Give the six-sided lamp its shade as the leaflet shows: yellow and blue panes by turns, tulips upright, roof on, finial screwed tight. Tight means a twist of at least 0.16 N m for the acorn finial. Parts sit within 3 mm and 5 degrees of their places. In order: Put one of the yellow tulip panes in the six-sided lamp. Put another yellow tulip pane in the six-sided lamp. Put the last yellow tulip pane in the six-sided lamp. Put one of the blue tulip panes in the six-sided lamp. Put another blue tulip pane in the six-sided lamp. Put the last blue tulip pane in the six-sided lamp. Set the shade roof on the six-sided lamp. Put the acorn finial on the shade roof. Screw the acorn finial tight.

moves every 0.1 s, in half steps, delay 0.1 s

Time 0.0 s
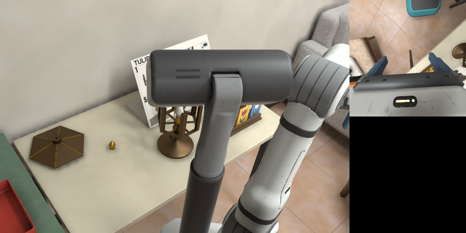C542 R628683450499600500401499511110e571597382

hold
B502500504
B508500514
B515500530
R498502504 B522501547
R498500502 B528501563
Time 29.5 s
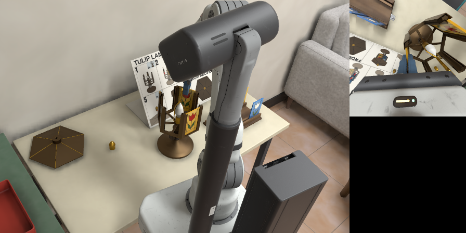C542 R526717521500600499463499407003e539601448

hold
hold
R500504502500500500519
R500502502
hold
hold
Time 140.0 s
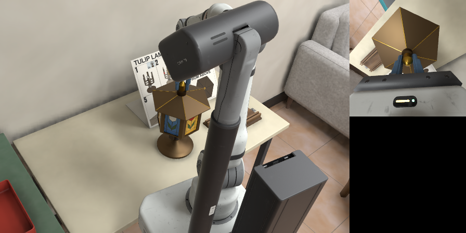C542 R519699505499600500400499500025e541595425

R502502494498584500500
R502502494498584500500
R502502494498578500500
R500502494500550500500
hold
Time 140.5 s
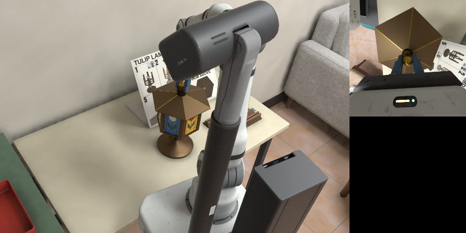C542 R520699505499600501426499567025e541596425

hold
R500502496
R500502496498506500500
R500502494498536500500
R500502494498566500500
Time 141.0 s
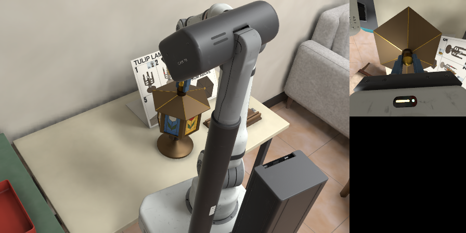C542 R520699505499600501432499573025e541595425

R500502494498580500500
R500502494498584500500
R500502496498584500500
R500502496500578500500
R500502496500550500500
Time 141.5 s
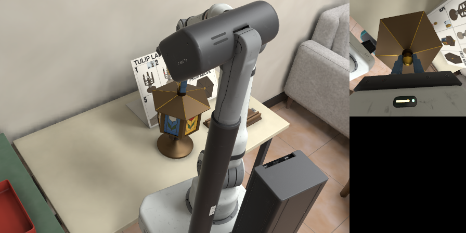C542 R520699505500600501499499600025e541595425

hold
hold
hold
R498502496498536500500
R498502496498570500500
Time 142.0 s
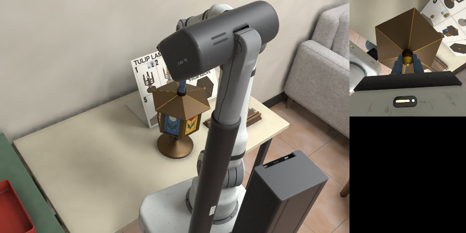C542 R520699505500600501524499597025e541595425

R498502498498582500500
R500502498498584500500
R500502498500584500500
R500502498500578500500
R500502498500548500500
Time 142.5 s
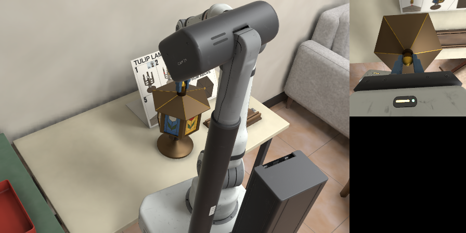C542 R520699504501600501581499559025e541595425

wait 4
R500500498
hold
R500498500
R500496500
R500494500500500500500
hold
hold
R500496500500500500515
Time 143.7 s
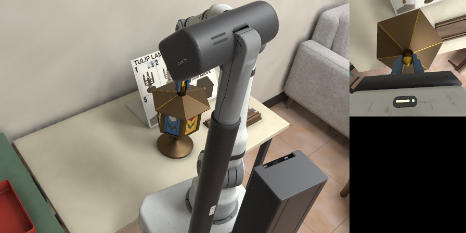C542 R520699504501600501588499547025e541596425

R502500500500500500513
hold
hold
R500500500500492500500
R500500500500476500500
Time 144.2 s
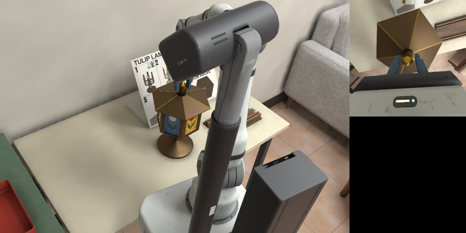C542 R520699504501600501588499548038e541595425

R498500500500444500500
R498500500500416500500
R500500500500404500500
R500500500500400500500
R500500500500400500500
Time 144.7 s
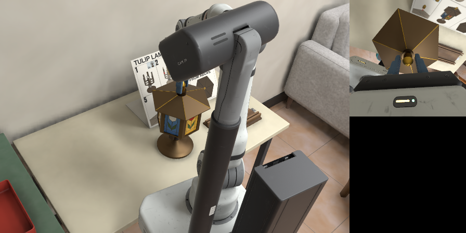C542 R520699504500600501540499592038e541595425

R500502500500400500500
R500500500500400500500
R500500498498400500500
R500500498500400500500
R502500500500400500500
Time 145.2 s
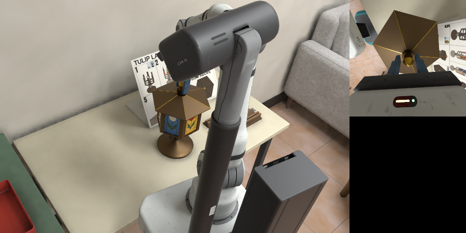C542 R520699504499600500448499586038e541595425

R502498500500400500500
R500500500500400500500
R500500500500402500500
R500500500500402500500
R502500500500400500500
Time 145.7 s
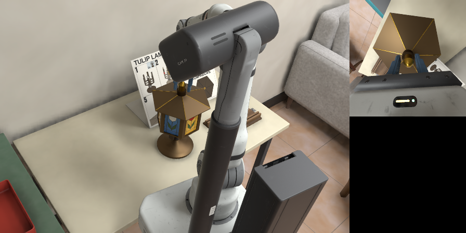C542 R520699504499600500400499509038e541595425

R502500500500400500500
R500500500500400498500
R498500502500400498500
R498500502500400500500
R500498500500400500500
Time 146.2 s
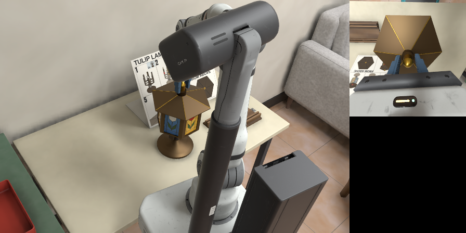C542 R520699504500600499442499418038e541596425

R502498498500400500500
R500500500500400500500
R500500500500400500500
R500500500500400500500
R500500498500400500500
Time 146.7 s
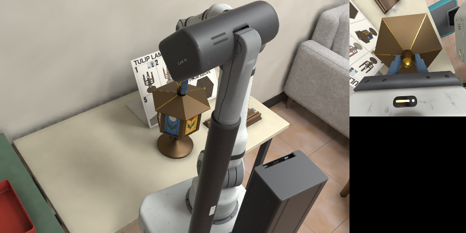C542 R520699504501600499524499403038e541596425

R500500500500402500500
R500500500500402500500
R500500500500400500500
R500498498500400500500
R500498500500408500500
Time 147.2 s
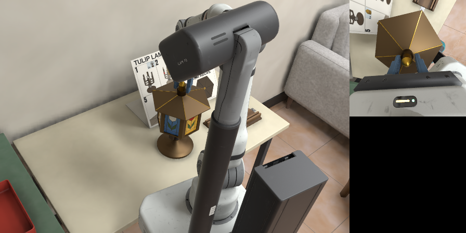C542 R520699504501600500593499462038e541596425

R500500500500442500500
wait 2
R500500500500500500500
hold
R500500500500500500497
hold
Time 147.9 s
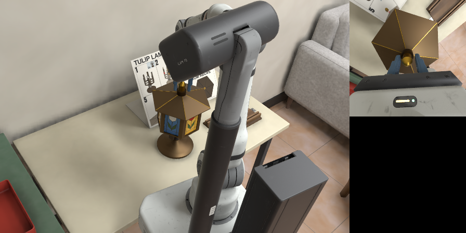C542 R520699504501600500600499497038e541596425

R500498500500500500497
hold
R500500500500500500497
hold
R500500500500500500497
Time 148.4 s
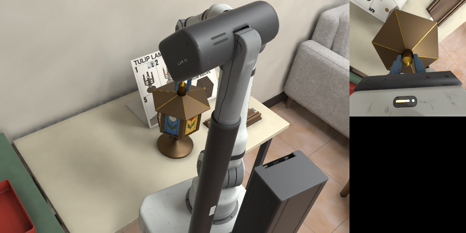C542 R520699504501600500600499497030e541595425

hold
R502500500500500500497
hold
R502500500500500500497
hold
hold
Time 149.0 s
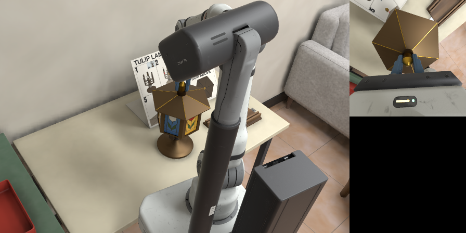C542 R520699504501600500600499497025e541595425

hold
R502500500500544500500
R504500500500586500500
R504500500500600500500
R504500500500602500500
R504500500500604500500
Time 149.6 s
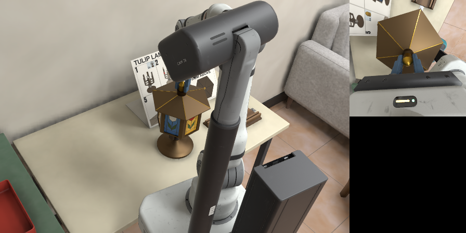C542 R520699504501600500581499441025e541596425

R502500500500604500500
R504500498500602500500
R504500498500602500500
R504500498500602500500
R504500498500596500500
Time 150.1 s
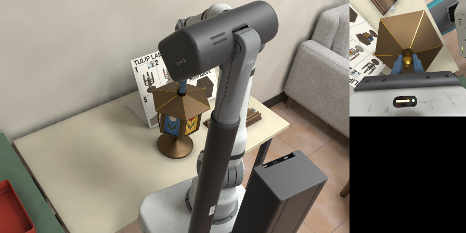C542 R519699504500600499498499400025e541596425

R504500498500560500500
R504500498500522500500
hold
R504500496
R504500496498508500500
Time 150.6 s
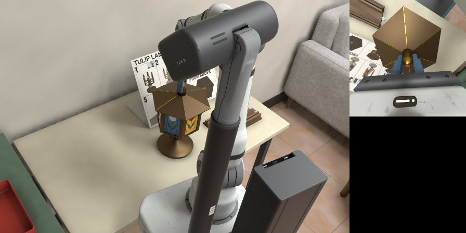C542 R519699504500600500463500407025e541596425

R504500496498544500500
R504500498500580498500
R504500498500598498500
R504500496500602500500
R504500496500604500500
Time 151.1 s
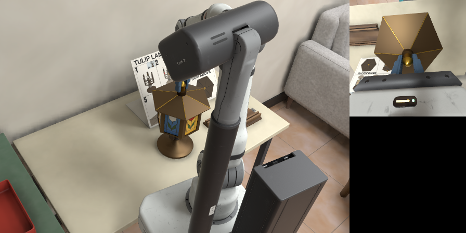C542 R519699505500600500412500452025e541596425

R504500496498604500500
R502500496498602500500
R502498496500602500500
R502498496500602500500
R502498496500596500500
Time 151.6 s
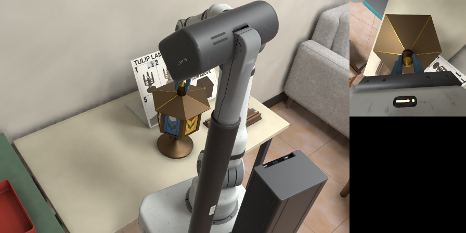C542 R520699505500600500411499545025e541596425

R502498496500560500500
R502498496500522500500
hold
hold
R502500496500542500500
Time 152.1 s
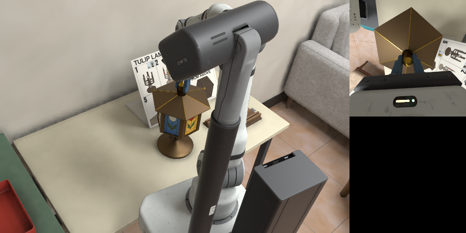C542 R520699505500600501426499567025e541596425

R502500496500586500500
R502500496500602502500
R502500498500602502500
R502500498500602500500
R502500498498602500500
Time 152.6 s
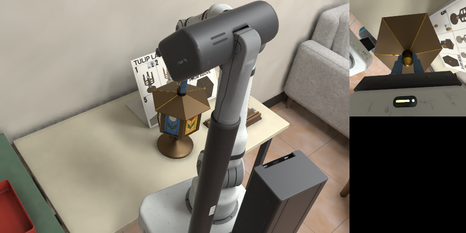C542 R520699505500600501495499600025e541595425

R502500498498604500500
R502500498500604500500
R502500498500602500500
R502500498500596500500
R502500498500560500500
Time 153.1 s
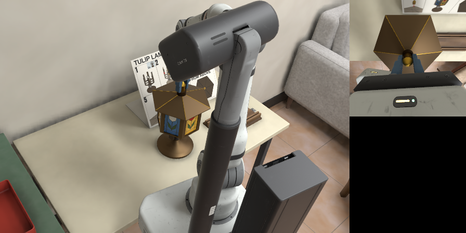C542 R520699505500600501579499562025e541596425

R502500498500522500500
hold
hold
R502500498500500500513
hold
hold
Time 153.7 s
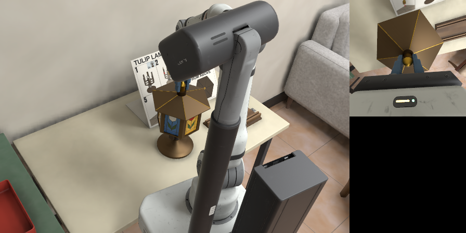C542 R520699504500600501588499547025e541596425

hold
hold
hold
R500498500500498500500
R500500500500490500500
R500500500500476500500
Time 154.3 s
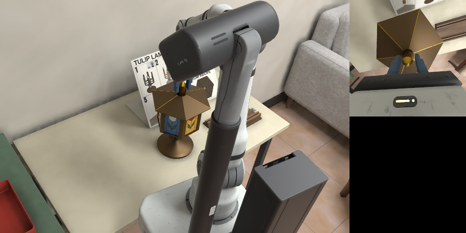C542 R520699504500600501588499547038e541595425

R500500500500446500500
R500498500500416500500
R500498500500402498500
R500498500500400500500
R500500500500400500500
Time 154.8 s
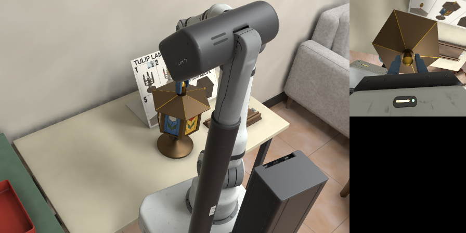C542 R520699504500600501539499592038e541595425

R500500500500402500500
R500498500500400500500
R500498500500400500500
R500500500500400500500
R500502500500400500500
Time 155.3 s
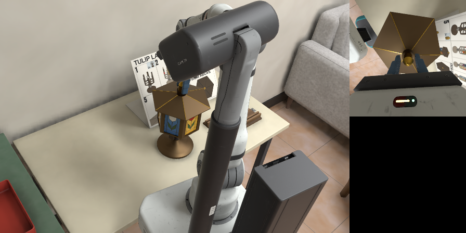C542 R520699505499600501457499590038e541595425

R500502498500400500500
R500500498500400500500
R500500500500400500500
R500500500500402498500
R500500500500402498500
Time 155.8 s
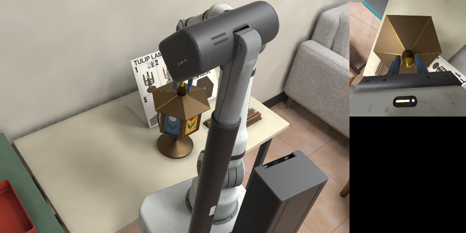C542 R520699504499600500402499517038e541595425

R500498500500400500500
R502498500500400500500
R502500500500400500500
R500502500500400500500
R498500500500400500500
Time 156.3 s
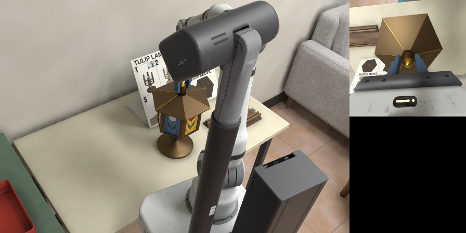C542 R520699504500600500428499431038e541595425

R498500500500400500500
R500498500500400500500
R500498502500400500500
R500500502500400500500
R500500500500400500500
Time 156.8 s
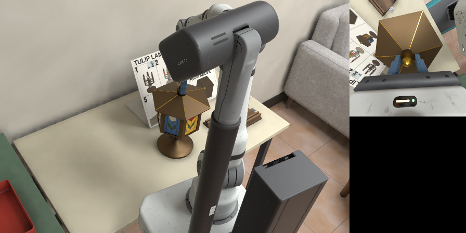C542 R520699504500600499515499401038e541596425

R500500498500402500500
R500500498500402500500
R500498500500400500500
R500498502500400500500
R500500500500406500500
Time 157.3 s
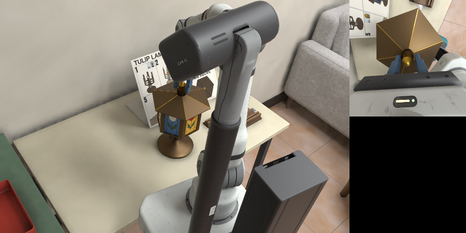C542 R520699504501600499589499454038e541596425

R500500500500442500500
hold
hold
R502500500500500500500
hold
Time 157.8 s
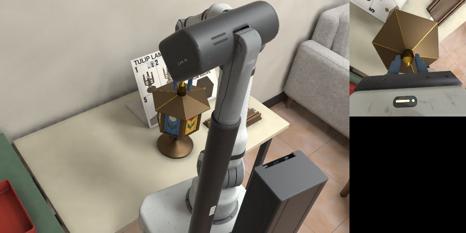C542 R520699504501600500600499497038e541596425

hold
R500500500500500500496
hold
R500500498
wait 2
R500500500500500500496
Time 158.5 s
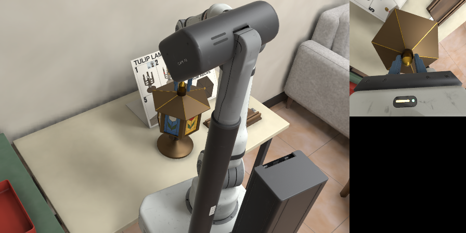C542 R520699504501600500600499497034e541596425

hold
R500500500500500500496
hold
R500500500500500500496
hold
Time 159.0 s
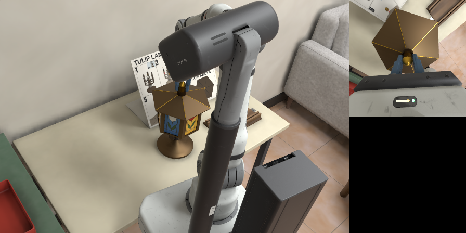C542 R520699504501600500600499497025e541596425

hold
hold
R500500500500528500496
R500500500500554500500
R500500500500562500500
R500500500502558500500
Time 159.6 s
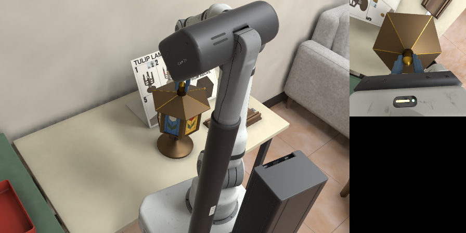C542 R520699504501600499594499466025e541596425

R502500500502536500500
R502500500500512500500
hold
hold
R502500500500526500500
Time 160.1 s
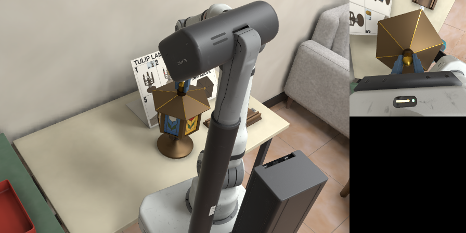C542 R520699504501600500587499451025e541596425

R502500500500554500500
R502500500500562500500
R504500500500558500500
R504500500500536500500
R504500500500514500500
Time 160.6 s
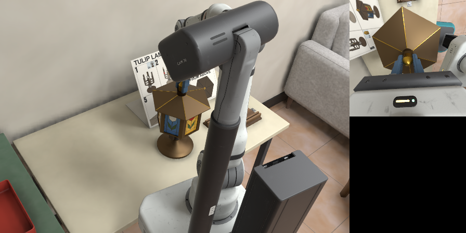C542 R519699504501600499557499418025e541596425

hold
hold
R504500498500526500500
R504500498500552500500
R504500498500562500500
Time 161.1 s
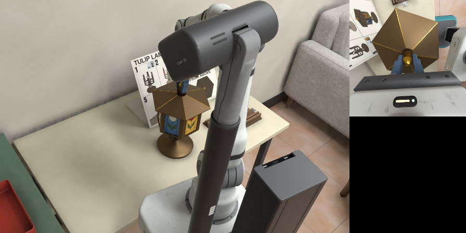C542 R519699504501600499542499409025e541596425

R504500498500558500500
R504500498500536500500
R504500498500514500500
hold
hold
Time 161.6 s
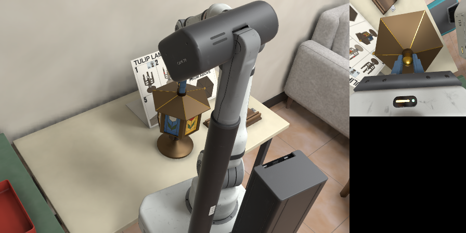C542 R519699504500600499509499400025e541596425

R504500496500526500500
R504500496500552500500
R504500496500562500500
R504502496500558500500
R502502496500536500500
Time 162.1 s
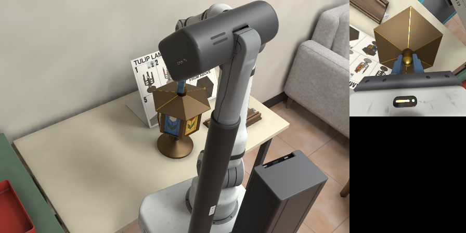C542 R519699504500600500473499404025e541595425

hold
hold
hold
R504502496498526500500
R502502496498554500500
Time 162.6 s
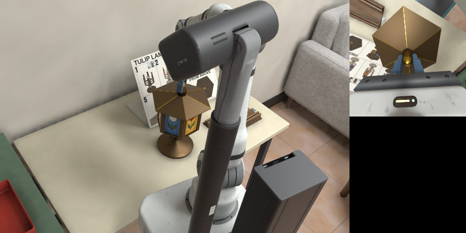C542 R519699504499600500460500408025e541595425

R502502496498564498500
R502502494500558498500
R502502494500536500500
hold
hold
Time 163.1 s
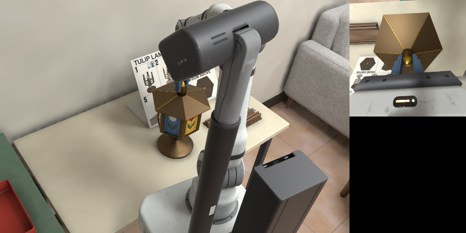C542 R519699504500600500424500435025e541596425

hold
R502502494498526500500
R502502494498554500500
R502502494498562500500
R500502494498558500500
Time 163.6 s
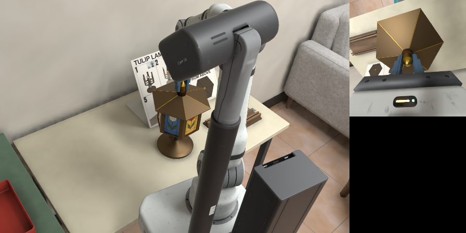C542 R519699505499600500410500457025e541596425

R500502494498536500500
hold
R500502494500502500500
hold
hold
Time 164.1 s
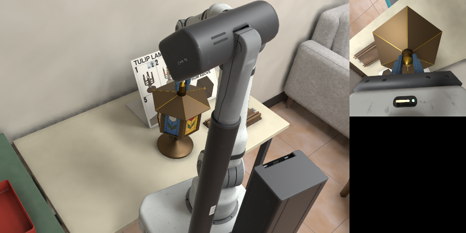C542 R519699505499600501403500478025e541596425

R502502494498526500500
R502502494498552500500
R502502494498562500500
R500502494498560500500
R500502494498538500500
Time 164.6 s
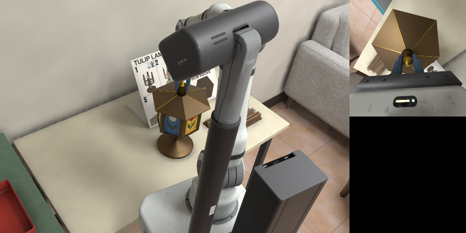C542 R520699505499600500401499514025e541596425

hold
hold
R500502494500526500500
R500502494500552500500
R500502494498562500500
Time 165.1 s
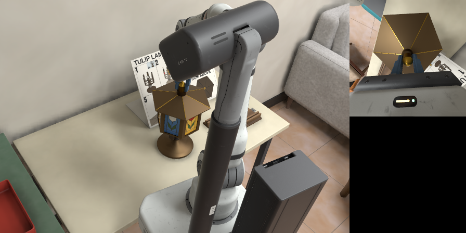C542 R520699505500600501408499538025e541596425

R500502494498558500500
R500502494500536500500
R500502494500514500500
hold
hold
